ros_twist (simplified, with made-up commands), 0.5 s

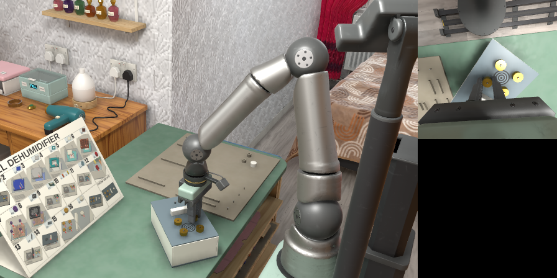R 377 11 100, 0 0 -100, 1 100 0, 21. Base. Camera -121 943 921, 39 -79 -47, -88 -47 5

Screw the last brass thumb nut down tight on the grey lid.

twist: {linear: {x: -0.001, y: 0.000, z: 0.000}, angular: {x: 0.01, y: 0.00, z: -2.04}}
gripper: {position: 0.013}
cmd_vel: {linear: {x: 0.000, y: 0.000}, angular: {z: 0.000}}
